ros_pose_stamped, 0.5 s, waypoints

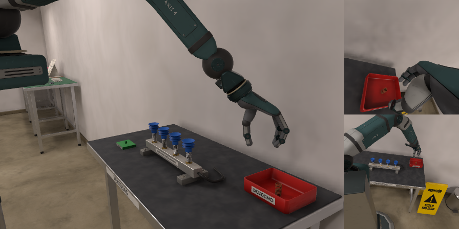R 475 -550 159, 0 -1 -100, 59 -81 1, 50, tips 15 14 125, 21 80 126, 4 80 126. Base. Camera -183 -871 415, 69 68 -24, 69 -72 -4
pose: {position: {x: 0.4749, y: -0.5501, z: 0.1589}, orientation: {x: 0.951, y: 0.308, z: 0.001, w: 0.005}}
gripper: {position: 0.0505}
thumb: {thumb_x: 0.0150, thumb_y: 0.0142, thumb_z: 0.1246}
index: {index_x: 0.0210, index_y: 0.0797, index_z: 0.1256}
middle: {middle_x: 0.0037, middle_y: 0.0798, middle_z: 0.1256}
base: {forward: 0.0000, left: 0.0000, turn_left: 0.000}

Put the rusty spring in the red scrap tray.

pose: {position: {x: 0.4708, y: -0.5430, z: 0.1649}, orientation: {x: 0.951, y: 0.309, z: 0.000, w: 0.000}}
gripper: {position: 0.0509}
thumb: {thumb_x: 0.0148, thumb_y: 0.0143, thumb_z: 0.1246}
middle: {middle_x: 0.0038, middle_y: 0.0794, middle_z: 0.1255}
base: {forward: 0.0002, left: 0.0000, turn_left: -0.001}
